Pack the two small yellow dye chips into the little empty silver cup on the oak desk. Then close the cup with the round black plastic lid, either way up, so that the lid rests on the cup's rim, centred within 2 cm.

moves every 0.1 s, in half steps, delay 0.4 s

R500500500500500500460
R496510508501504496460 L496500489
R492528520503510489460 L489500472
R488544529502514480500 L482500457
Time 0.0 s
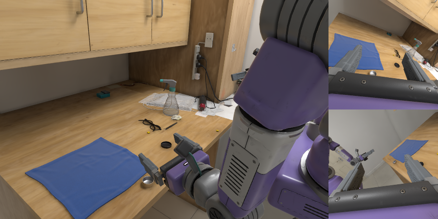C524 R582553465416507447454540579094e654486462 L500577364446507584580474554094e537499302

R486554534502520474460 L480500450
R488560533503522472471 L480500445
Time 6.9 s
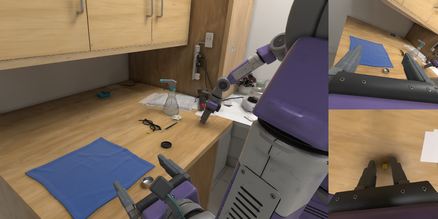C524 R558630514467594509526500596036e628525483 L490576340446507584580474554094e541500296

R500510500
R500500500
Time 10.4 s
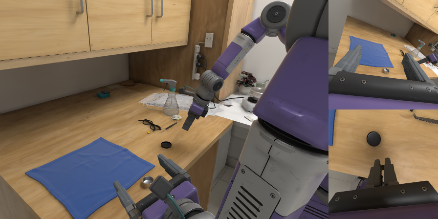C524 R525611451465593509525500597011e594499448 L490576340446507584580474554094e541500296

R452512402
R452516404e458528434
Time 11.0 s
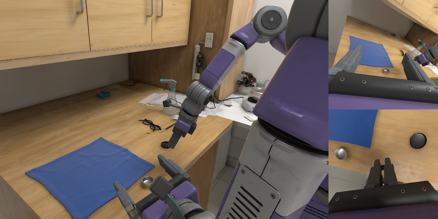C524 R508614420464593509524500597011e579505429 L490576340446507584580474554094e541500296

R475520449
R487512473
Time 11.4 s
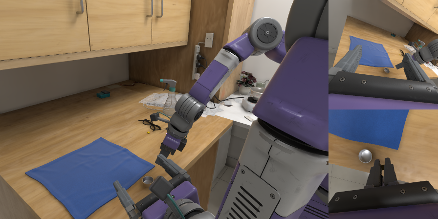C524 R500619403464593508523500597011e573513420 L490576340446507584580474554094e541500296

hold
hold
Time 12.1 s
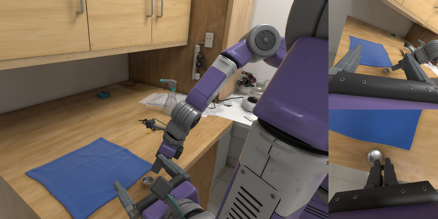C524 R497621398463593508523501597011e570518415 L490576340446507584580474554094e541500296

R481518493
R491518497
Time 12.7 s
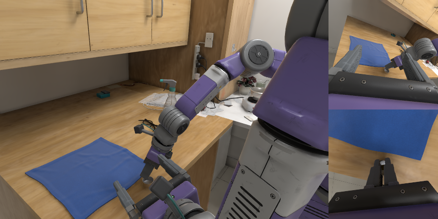C524 R488626395464593508523500597011e567529413 L490576340446507584580474554094e541500296

hold
hold
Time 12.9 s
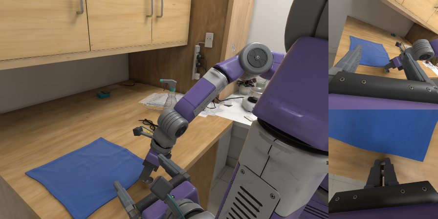C524 R488627395464593508523500597011e566530413 L490576340446507584580474554094e541500296

hold
hold
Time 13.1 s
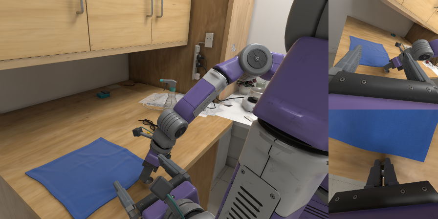C524 R488628395464593508523500597013e566531413 L490576340446507584580474554094e541500296

hold
hold
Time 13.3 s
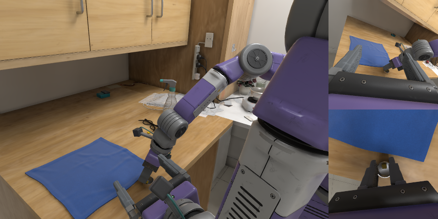C524 R488628395464593508523500597035e566531413 L490576340446507584580474554094e541500296

R499482504500500500510
R499462515
R498448539501502502500
R499446561501502504500
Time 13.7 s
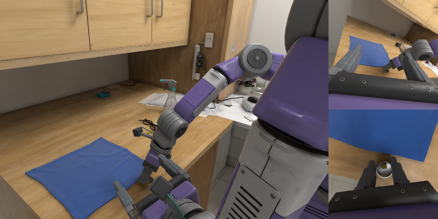C524 R488627395464593508523500597036e566530413 L490576340446507584580474554094e541500296

R497452583501502504500
R496464594501502504500
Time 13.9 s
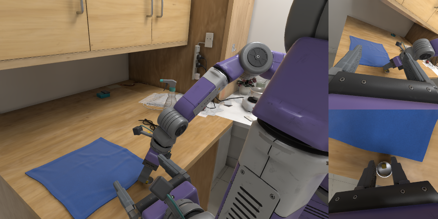C524 R487625396463593508523500597036e567530413 L490577340446507584580474554094e541500296

R496476600501502504500
R497484602502502506500
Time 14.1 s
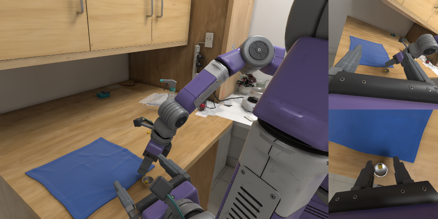C524 R487619400463592509524500597046e568525416 L490576340446507584580474554094e541500296

R496490604502504506500e518496549
R496496604502504506500
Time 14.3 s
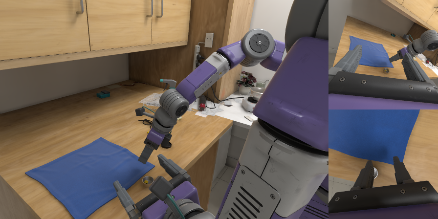C524 R487614410461592510525500597046e570521422 L490576340446507584580474554094e541500296

R496502604502504506500
R496506604502504506500
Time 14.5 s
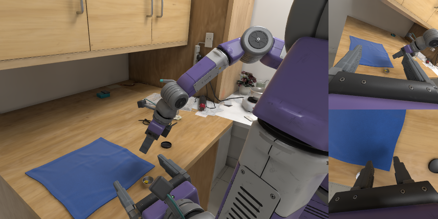C524 R487612421460591510525500597046e572519428 L490576340446507584580474554094e541500296

R495512602502504506500
R495516602502504506500
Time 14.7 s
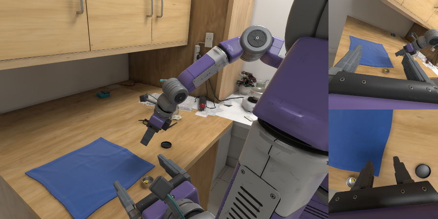C524 R487611432458590512527500596046e574519434 L490576340446507584580474554094e541500296

R496522600502502506500
R496528598502502506500
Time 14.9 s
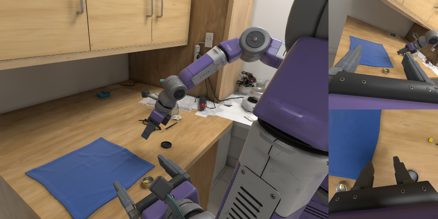C524 R487612443456589513528500596046e576520439 L490576340446507584580474554094e541500296

R496534594502502506500
R498538585501502504500
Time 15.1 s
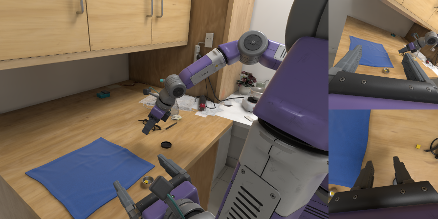C524 R486613454455588514529500596046e578523444 L490576340446507584580474554094e541500296

R498536566501502504500
R498532545
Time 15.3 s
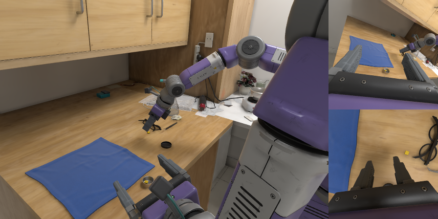C524 R486616467453587515530500595046e580531452 L490576340446507584580474554094e541500296

R498518521
R501506508
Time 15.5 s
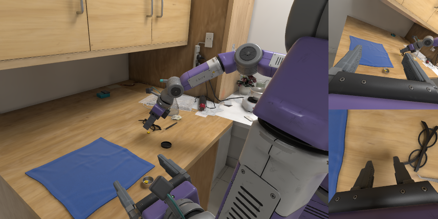C524 R486619475452586516531500595046e581535453 L490576340446507584580474554094e541500296

hold
hold
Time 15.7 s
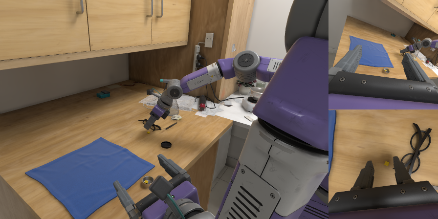C524 R486623481451586516531500595046e581542455 L490576340446507584580474554094e541500296

R496506499500516500478
R491512499500530500500
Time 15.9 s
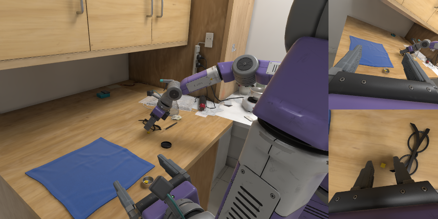C524 R486625483451586516531500595046e581546455 L490576340446507584580474554094e541500296

R491516497500536500500
R496516501500536500500
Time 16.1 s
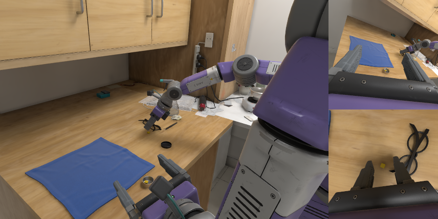C524 R486625483451586516531500595046e581545455 L490576340446507584580474554094e541500296

R499516503500536500500
R501518502500534500500
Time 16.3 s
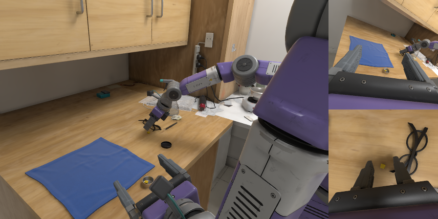C524 R485625483452586520538500592046e580546454 L490576340446507584580474554094e541500296

R500516500500520500500
R501514502500508500476
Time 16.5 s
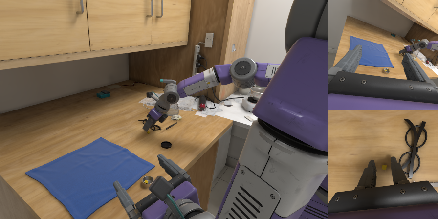C524 R484627483455586526550500586028e578547450 L490577340446507584580474554094e541500296

R501510502
hold
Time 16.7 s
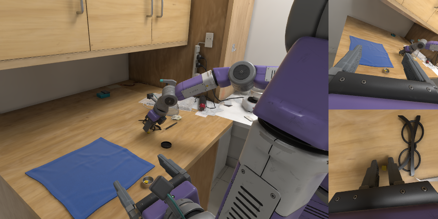C524 R484629483460586532564501577024e575551444 L490576340446507584580474554094e541500296

R499506498
hold
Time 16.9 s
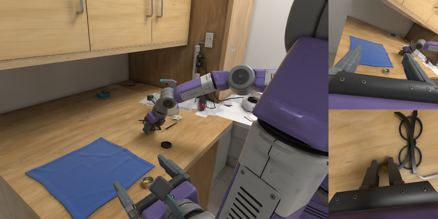C524 R484631483461586534566501575017e574553444 L490577340446507584580474554094e541500296

hold
R501488497
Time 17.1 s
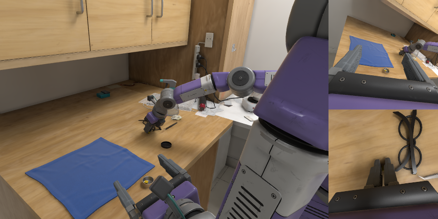C524 R484631483461585534566501575011e574554443 L490576340446507584580474554094e541500296

R500466494499498498500
R501438483499494498500
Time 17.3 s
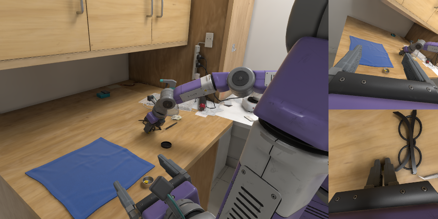C524 R484631483461586534567501575011e574554443 L490576340446507584580474554094e541500296

R505426463499490498500e505402509
R508432439499488496500
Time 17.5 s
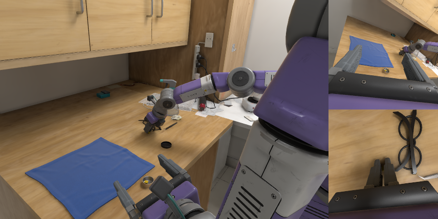C524 R484631483461586534567501575011e574554443 L490576340446507584580474554094e541500296

R511450417498486494500
R513466403498482494500
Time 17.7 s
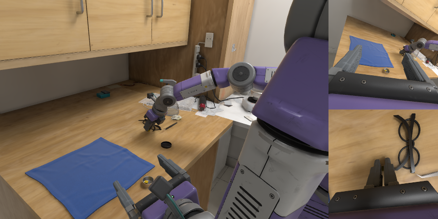C524 R484624482461586533565500576011e575546445 L490576340446507584580474554094e541500296

R514478399496482493500
R513490397496480493500
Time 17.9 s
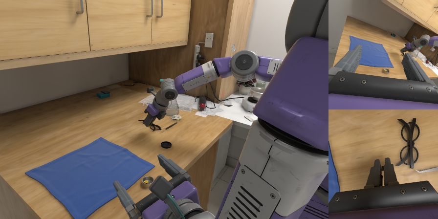C524 R485618478460586532563500578011e575539445 L490576340446507584580474554094e541500296

R513496395496480493500
R514500393496480495500
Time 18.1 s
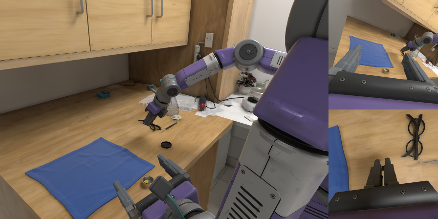C524 R486613468460587529558499581011e575530444 L490576340446507584580474554094e541500296

R514504395498480494500
R515510396498480492500
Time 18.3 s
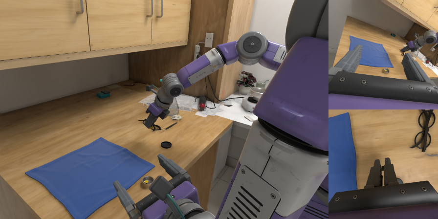C524 R487611457460588525552499585011e576524441 L490576340446507584580474554094e541500296

R513514397498480492500
R513518397496482495500
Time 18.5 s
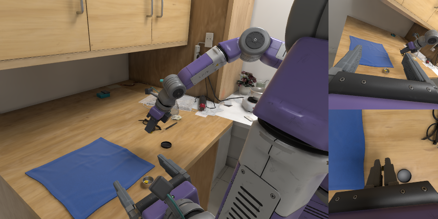C524 R489611443460590520544499590011e575519437 L490576340446507584580474554094e541500296

R514522399496484495500
R514528405499486496500
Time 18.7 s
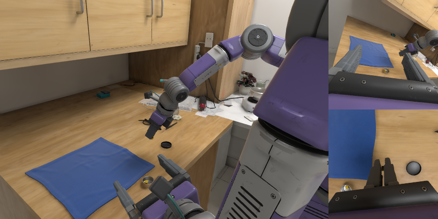C524 R490612434461590518539499592011e575518435 L490576340446507584580474554094e541500296

R512532412499488496500e484512450
R509532430
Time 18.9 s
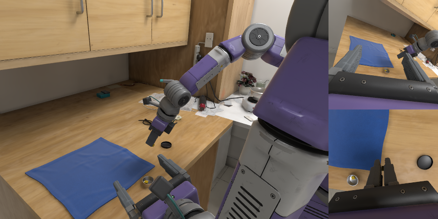C524 R491614421462592513531499595011e573517429 L490576340446507584580474554094e541500296

R506526454
R503516478
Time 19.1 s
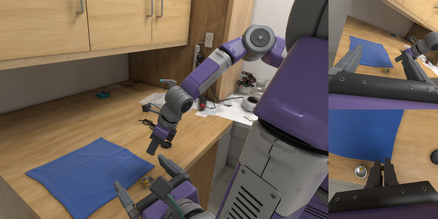C524 R493617410463592510525499597011e571518424 L490576340446507584580474554094e541500296

R501506491498498501500
hold
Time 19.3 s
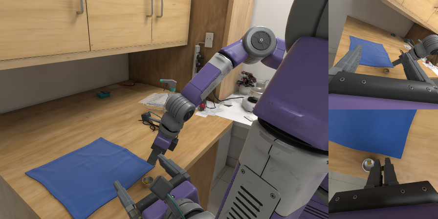C524 R494619403464593509523500597011e571519422 L490576340446507584580474554094e541500296

R501500502500500500500
R497500499
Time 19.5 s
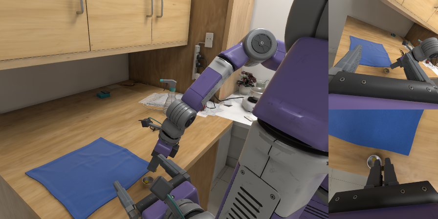C524 R494622399464593509523500597011e569521417 L490576340446507584580474554094e541500296

R490504489
R483510478
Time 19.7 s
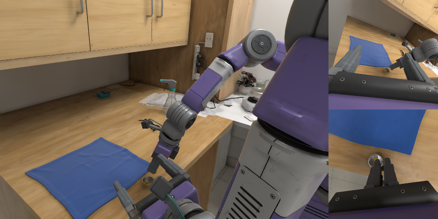C524 R494622399463593508522500598011e569521417 L490576340446507584580474554094e541500296

R482516476
R486518481501502502500
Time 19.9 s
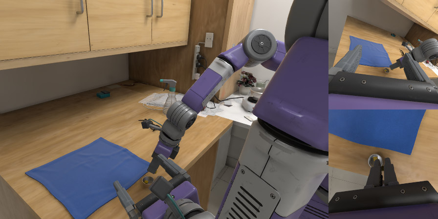C524 R494622399463593508522500598011e569521417 L490576340446507584580474554094e541500296

R493518490
R497514497500500500525
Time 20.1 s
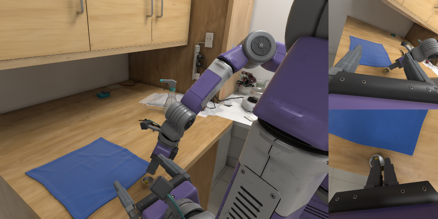C524 R493623397464593508522500598011e569522417 L490576340446507584580474554094e541500296

R500508500
R500502500
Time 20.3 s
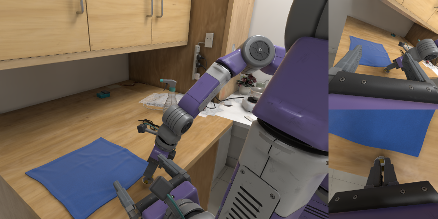C524 R491625395464593508522500597011e568525415 L490576340446507584580474554094e541500296

hold
hold
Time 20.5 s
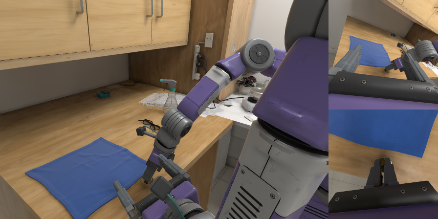C524 R490627394463593509523500597011e567528413 L490576340446507584580474554094e541500296

hold
hold
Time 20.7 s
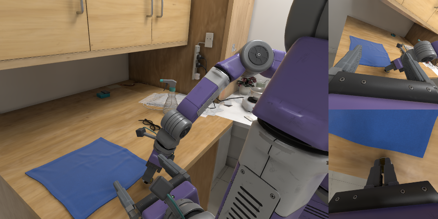C524 R490627394464593509523500597011e567528413 L490576340446507584580474554094e541500296

hold
R501484504500500500536
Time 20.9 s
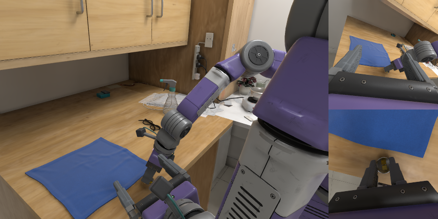C524 R490627394463593509523500597036e567528413 L490576340446507584580474554094e541500296

R502466514
R507452536
R515450558
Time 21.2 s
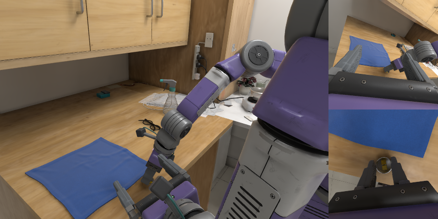C524 R490627394463593509523500597036e567528413 L490576340446507584580474554094e541500296

R521456577
R524470587
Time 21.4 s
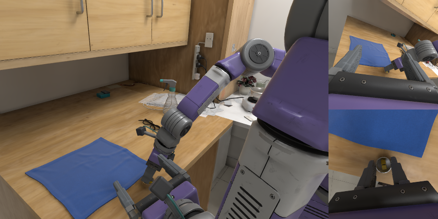C524 R490625395463593509523500597036e567527413 L490577340446507584580474554094e541500296

R524484595
R525492597
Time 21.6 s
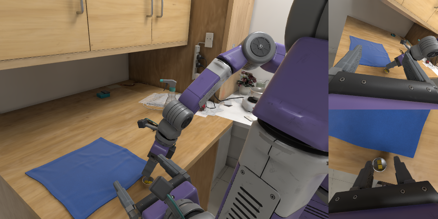C524 R492618401463593509523500597063e570520419 L490576340446507584580474554094e541500296

R525500597500498500500
R524506595e526494555
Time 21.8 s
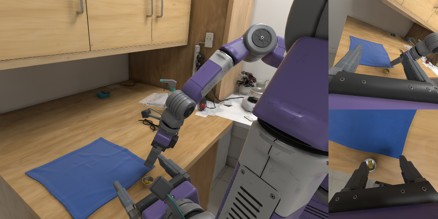C524 R495615410463593509523500597072e573516426 L490576340446507584580474554094e541500296

R524516595
R524522593
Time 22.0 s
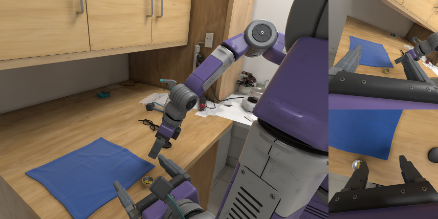C524 R498614421463593509523500597072e576514433 L490576340446507584580474554094e541500296

R522532588
R519534578
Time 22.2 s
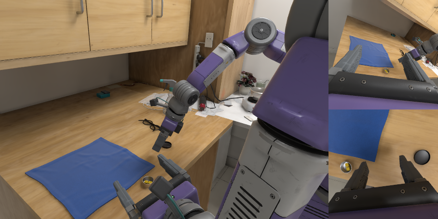C524 R500614431463593508522500598072e579513439 L490576340446507584580474554094e541500296

R515536560
R511530541
